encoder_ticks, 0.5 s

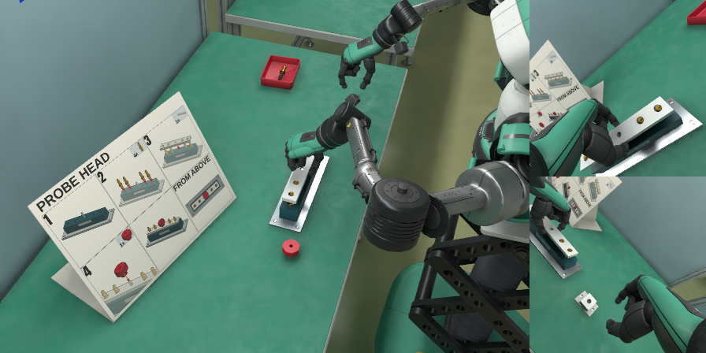R joints 102 64 -84 128 -110 70 -132, 467 -140 142, 0 0 -100, 94 34 0, 19, tips 15 23 124, 15 71 126, 6 43 74, -10 41 66, -21 39 59. L joints 118 53 -113 123 58 -69 82, 502 148 77, 0 1 -100, -100 -7 0, 17, tips 15 -24 124, 15 -67 125, 7 -45 63, -10 -43 56, -22 -42 51. Torso joints 219. Base. Camera 203 1074 1036, 28 -64 -71, -92 -40 0
3211,2781,1095,3508,801,2844,543,19,15,23,124,15,71,126,6,43,74,-10,41,66,-21,39,59,3389,2656,764,3450,2704,1264,2980,17,15,-24,124,15,-67,125,7,-45,63,-10,-43,56,-22,-42,51,219,0,0,2048

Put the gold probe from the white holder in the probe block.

3210,2781,1094,3508,799,2843,543,18,15,23,124,15,70,125,6,44,74,-10,41,66,-21,39,59,3386,2650,742,3448,2687,1279,2996,2,16,-45,118,18,-48,119,7,-45,63,-11,-43,55,-22,-42,51,220,0,0,2048
